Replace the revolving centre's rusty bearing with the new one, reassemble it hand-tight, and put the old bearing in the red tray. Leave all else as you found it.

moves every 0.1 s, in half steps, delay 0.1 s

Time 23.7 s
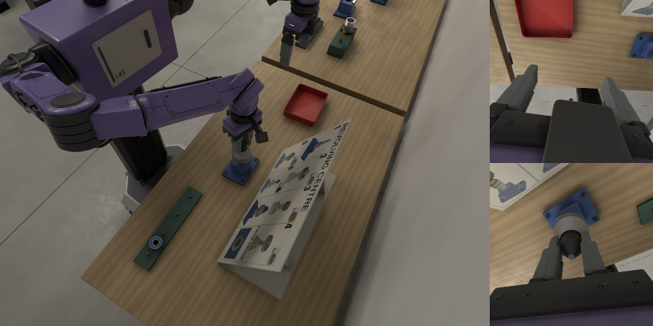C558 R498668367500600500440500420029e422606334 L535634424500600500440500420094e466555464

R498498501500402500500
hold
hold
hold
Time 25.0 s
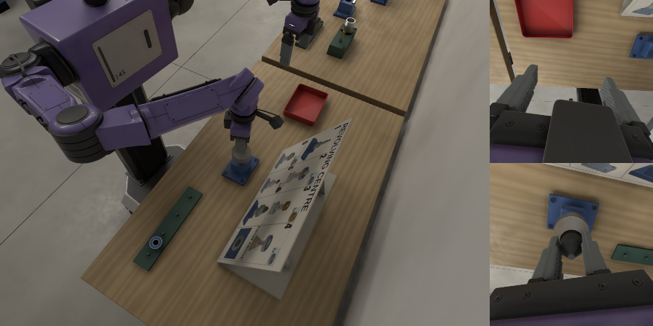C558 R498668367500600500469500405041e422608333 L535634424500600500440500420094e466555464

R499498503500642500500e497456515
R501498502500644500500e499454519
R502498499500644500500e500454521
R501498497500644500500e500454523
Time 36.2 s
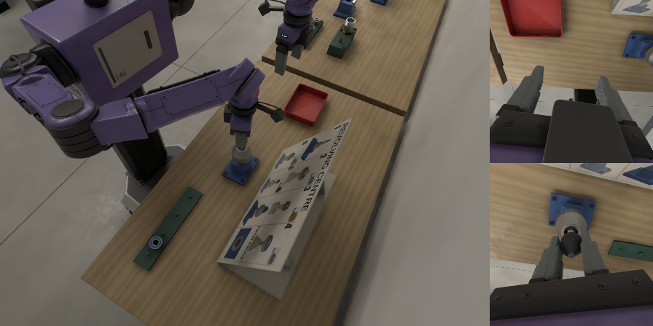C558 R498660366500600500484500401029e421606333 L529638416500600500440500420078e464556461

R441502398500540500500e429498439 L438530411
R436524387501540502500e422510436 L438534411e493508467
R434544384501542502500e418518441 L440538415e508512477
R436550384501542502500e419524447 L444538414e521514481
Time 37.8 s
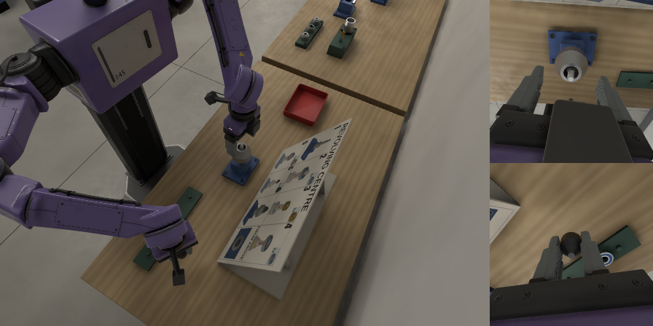C558 R459688294500600500411500455029e379618311 L498666367500600500440500420078e473572437

R488560479500518500500
R496542493
hold
hold
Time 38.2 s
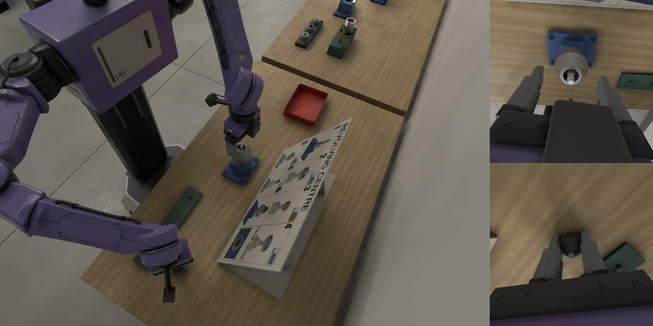C558 R457699290500600500407500464029e379622310 L498667367500600500440500420078e473572437

R501500502
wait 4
R503500501
hold
hold
hold
L500516500
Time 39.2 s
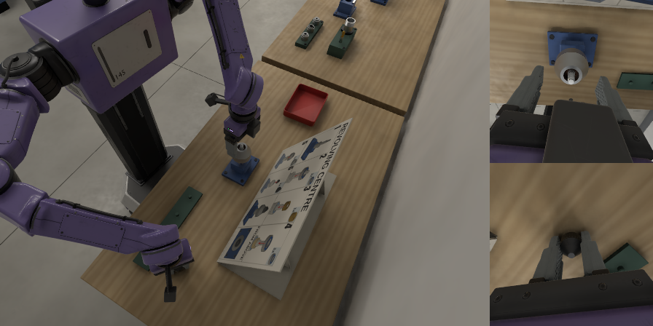C558 R457699290500600500407500464029e379622310 L498667367500600500440500420078e473572437

L498534501
L499552503
L499558503
L500552500
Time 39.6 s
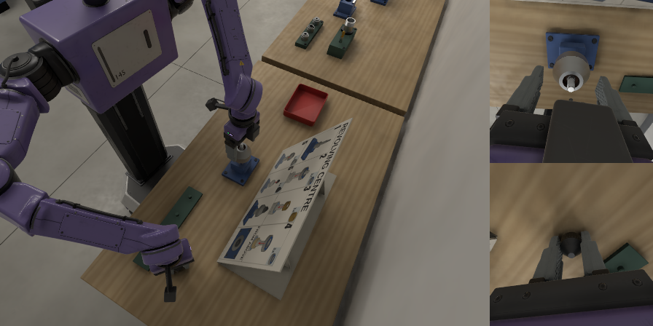C558 R457699290500600500407500464029e379622310 L498672367500600500440500420078e474574435

L497544499e515520489
L498526497
hold
hold
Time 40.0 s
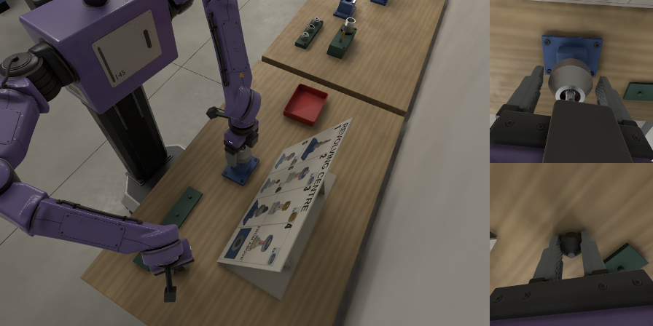C558 R457699290500600500407500464029e379622310 L498679367500600500440500420078e476577433

R500502500500500500519 L500500500499500498460
L500500500500500500460
L501500502500500500460
L500498500500500500490
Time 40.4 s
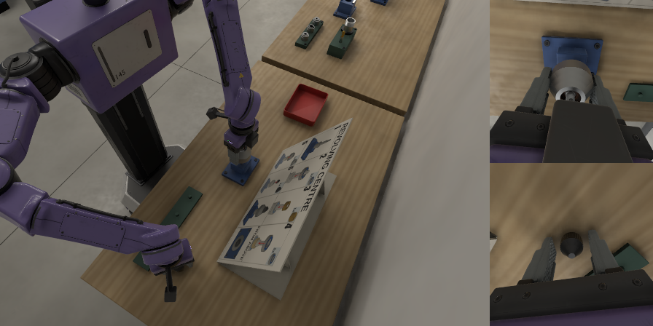C558 R457699290500600500407500464048e379622310 L498680367500600500440500420057e476578433

R499496498 L500496500500500500490
R497478499 L498482501500500500490
R497458499499502498500 L497462502
R491434505499506498500 L496438500
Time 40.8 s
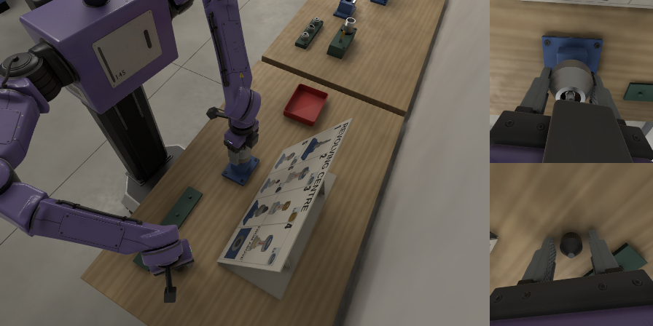C558 R457698290500600500407500464048e379622310 L498679367500600500440500420057e476578433

R484424516500512500504e469476499 L496422500
R459434537500520500500 L497410499
R437456559501526502500 L499406503
R421482575500530500500 L509410520
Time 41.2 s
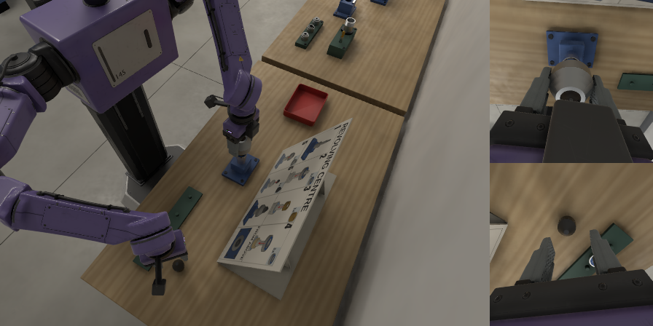C558 R454686293501600500404501471052e374617310 L498667367500600500440500420057e474573437

R419502581501530502500 L519426545
R440522564501530502500 L529462575
R464532541501530502500 L539500597500500500500
R485528518 L544534606
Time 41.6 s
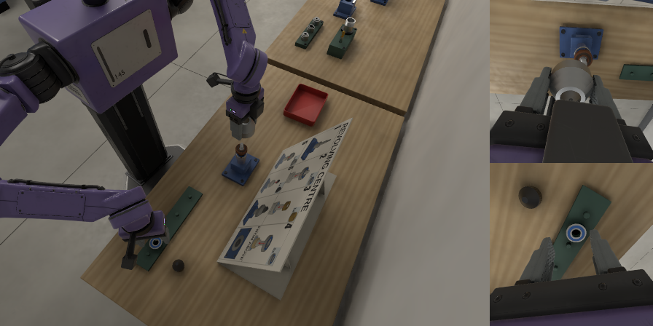C558 R441687305501600499400501491052e359617311 L501656377501600500440500420057e474565447

L546554605e531488558
R498506501 L544562601
L541566601
L542566602
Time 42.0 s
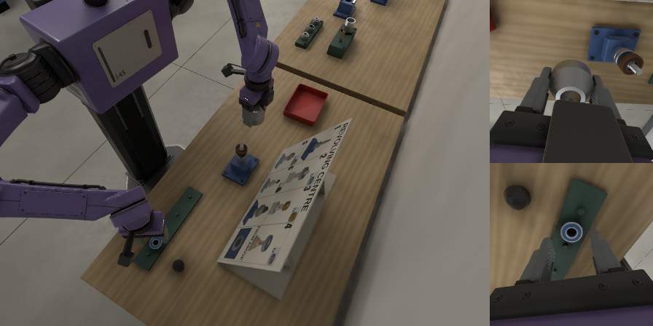C558 R441690306500600500400500495052e359617311 L508665392500600499440500420057e478563454

L542568605
L541574603
R498500501500502500500 L536582599
L532590592
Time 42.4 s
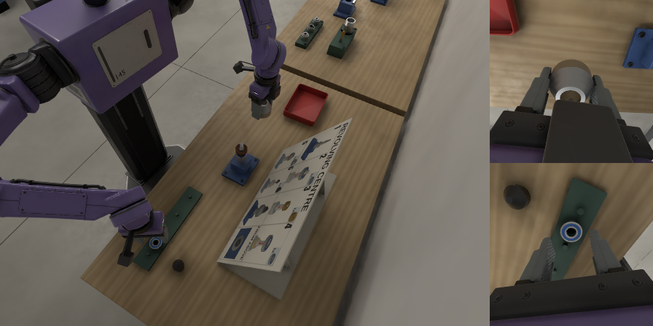C558 R441690306500600500400500495052e359617311 L516677409500600499440500420057e483564461

L529592583
L521586562
L513574539
L504554516
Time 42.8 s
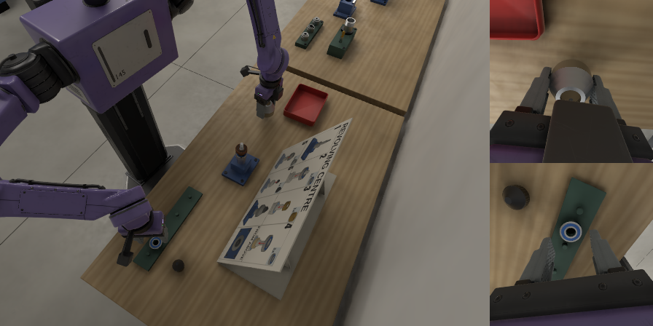C558 R440690306500600500400500496052e358617311 L520693422500600500440500420057e491569463

L500536504
L497518499
hold
L498502501
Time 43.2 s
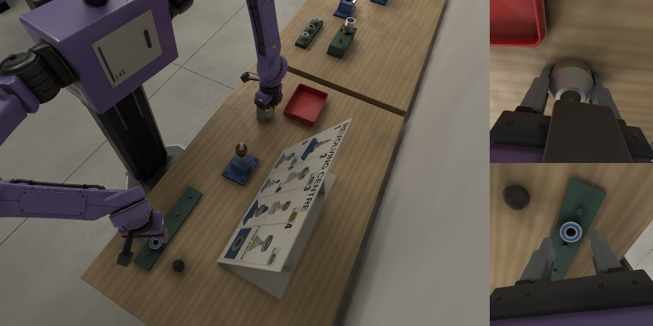C558 R440690306500600500400500496052e358617311 L521699424501600500440501420057e494573459

hold
hold
L500502500
L500502500498500501521
hold
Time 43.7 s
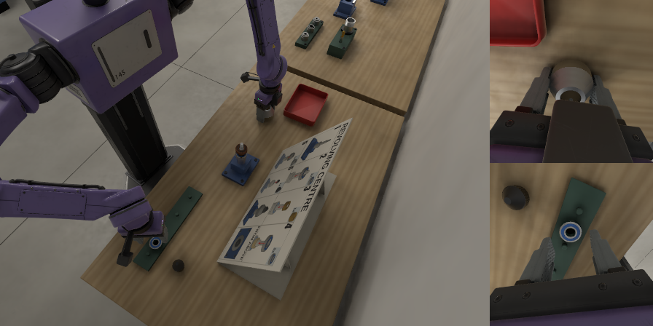C558 R440690306500600500400500496052e358617311 L521699424501600500440501420058e494573459

L502502499
hold
L500496500
L499474498e494486517
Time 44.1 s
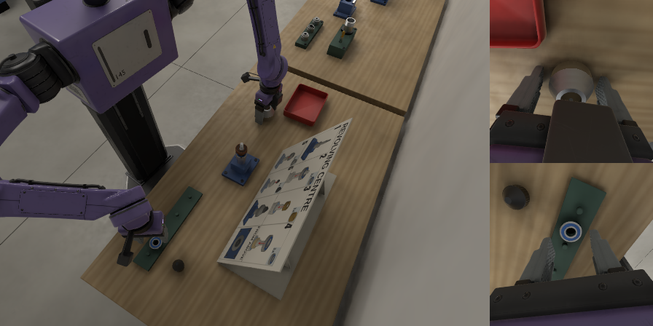C558 R440690306500600500400500496052e358617311 L521700423500600499440500420078e494574460

L498446497e482472529
L496414489e468458541
L491396480500500500474
L480392456
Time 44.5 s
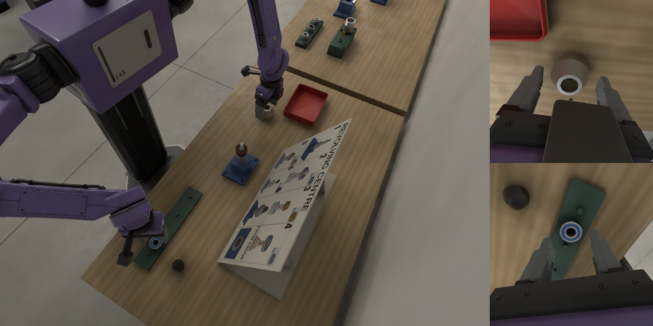C558 R440690306500600500400500496052e358617311 L520688422501600499440500420057e490568465

L467400429
L458414402
L454424383
L453430377
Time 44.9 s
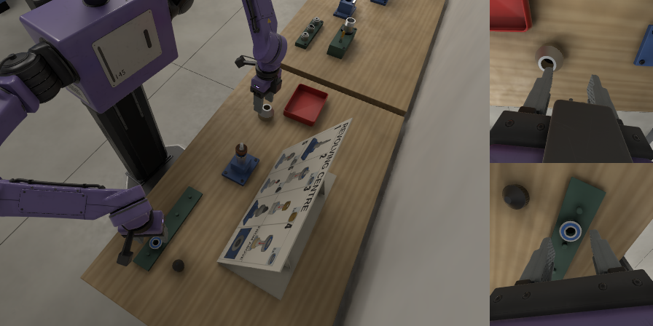C558 R440690306500600500400500496052e358617311 L515674411501600499440500420052e483563465

L453432377
L448436377
L446442377
L445456372
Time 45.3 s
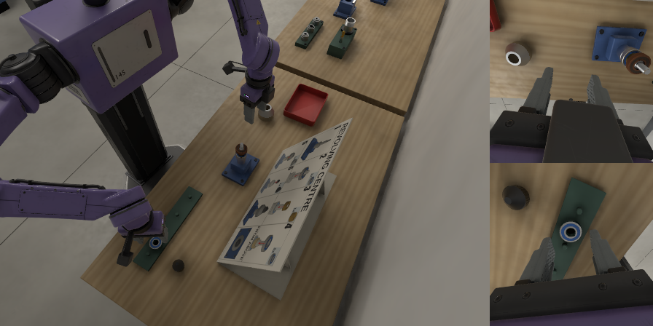C558 R440690306500600500400500496052e358617311 L507662390501600500440500420052e477563456

L449474375e484534424
L461514396
L474550427
L487568461
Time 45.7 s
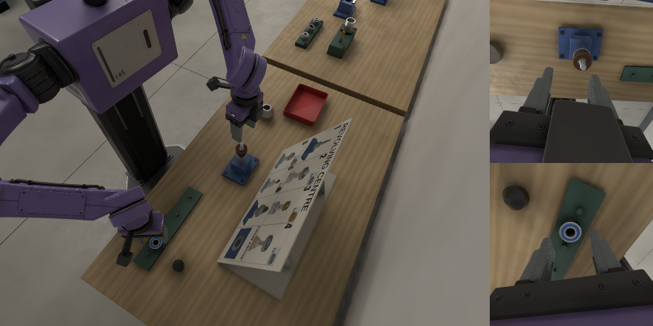C558 R440690306500600500400500496052e358617311 L499659370500600500440501420052e473567443

L494564485
L499540498
hold
hold
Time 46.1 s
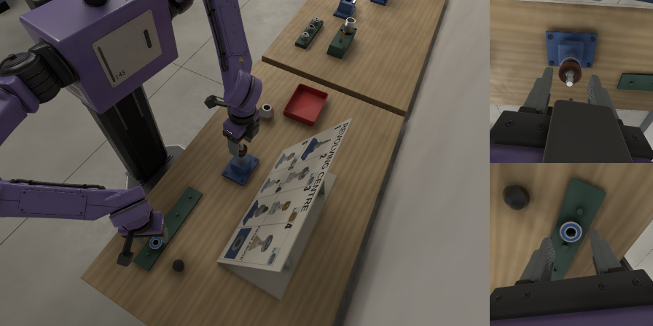C558 R440690306500600500400500496052e358617311 L498669367500600500440500420052e474573436

hold
hold
R501516497 L502508499
R501534495 L503516498
R501546495 L504522500
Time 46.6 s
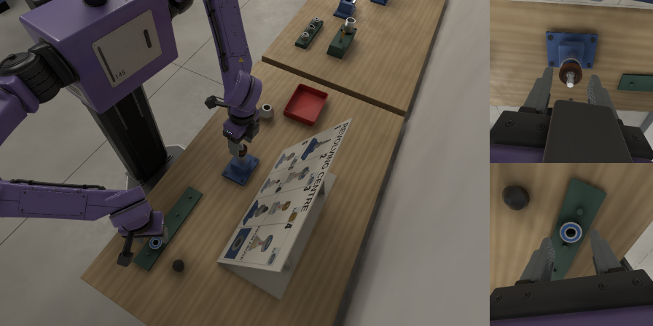C558 R440691306500600500400500496052e358617311 L498670367500600499440500420052e474573436

R502542496 L504520500
R502528499 L503514501
hold
hold
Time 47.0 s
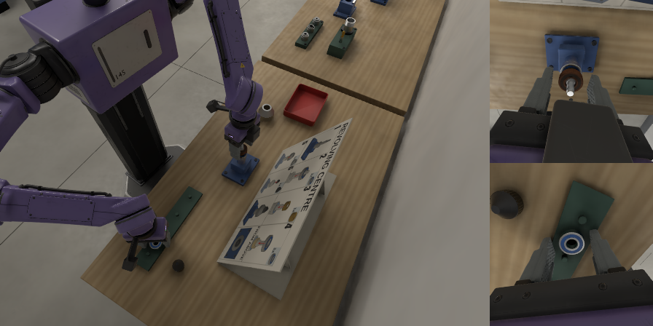C558 R441697305500600500400500496052e360619311 L498673367500600500440500420052e475575435

R499500503500500500460 L500500500500500500460
R500500500502500499460 L500500500500500500460
R500500500502500499460e496508500 L500500500500500500462
hold
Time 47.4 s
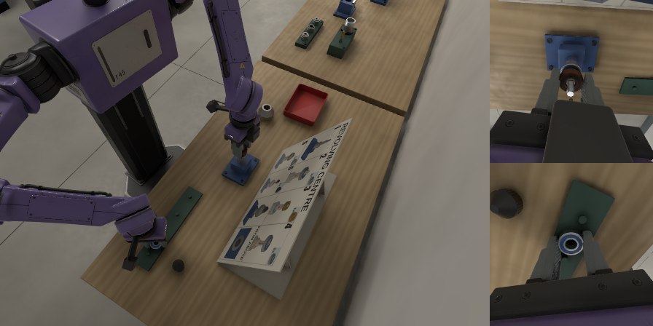C558 R441697306500600500400500496034e360619311 L498673367500600500440500420033e475575435

R500496500 L500498500
R501478502 L500482500
R507456508 L500460500
R526432529 L502436503
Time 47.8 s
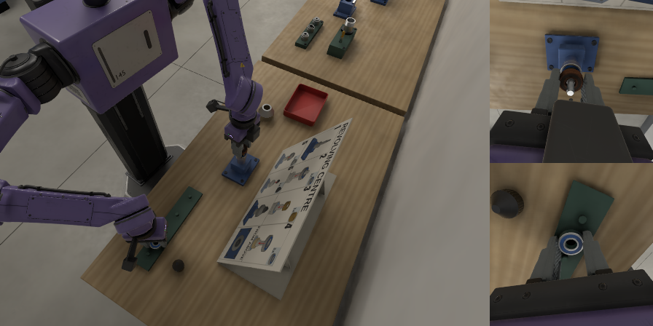C558 R441696305501600500400501496034e360620311 L498672367500600500440500420033e475575435

R547418554 L506426510
R569420576 L528434537
R580430588e581464500 L554456566
R590442594e594466504 L578488589
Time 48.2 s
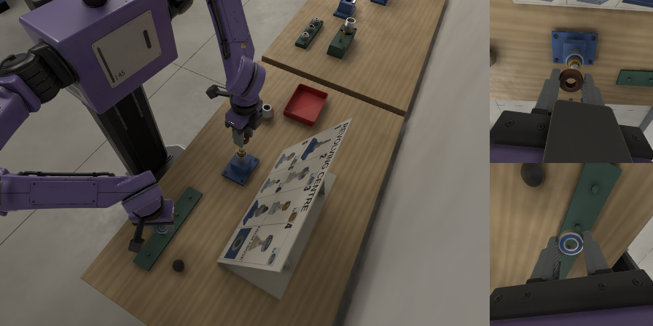C558 R448683314501600500400501496034e364615311 L500660370501600499440500420033e474570440

R596446595e603466510 L586516598
R593450594e602464518 L593534601
R584452595e596464523 L595542602
R579450593500500500500e591464531 L594542600
